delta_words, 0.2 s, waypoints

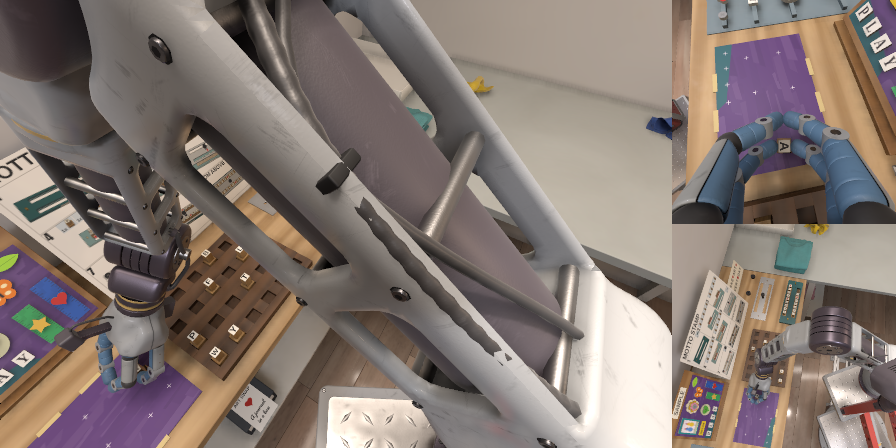R -332 543 123, -38 82 -43, -75 0 66, 0, tips 18 -7 147, 18 7 147, -18 15 146, -18 -15 147. Base. Head 2 52. Camera 578, 0 79 61, 100 0 0

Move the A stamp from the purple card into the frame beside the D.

R up 10 away 1t500501500i500498500m500499500r500502500 B500500500 E501500
